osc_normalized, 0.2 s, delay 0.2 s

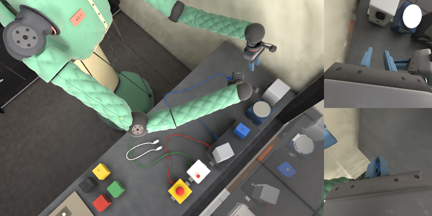R 822 175 114, -27 59 -76, 31 -70 -65, 13. L 889 249 179, 31 -17 -93, -25 -96 9, 33. Base. Camera 825 -440 1336, -22 24 -95, 89 44 -9

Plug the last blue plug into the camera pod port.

[0.106, 0.043, 0.048, 0.216, 0.044, -0.165, 1.00, -0.103, -0.064, 0.004, -0.157, 0.012, 0.151, 0.22, 0.000, 0.000, 0.000]
